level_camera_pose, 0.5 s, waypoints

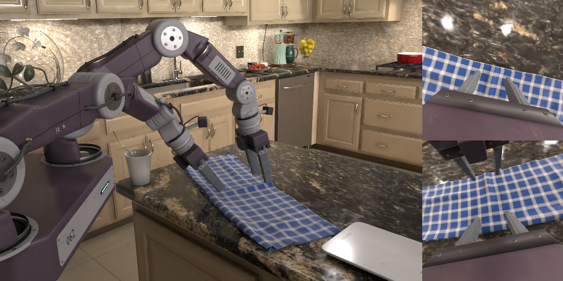R -2 436 1056, 53 82 22, 39 0 -92, 64. L 137 437 1111, 24 97 10, 39 0 -92, 64. Camera 480, -1 28 96, 100 3 0
R499609514553582522539500408064 L534609528524597510539500408064

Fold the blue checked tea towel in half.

R498616515553582521536500407064 L535616527524597509537500407064
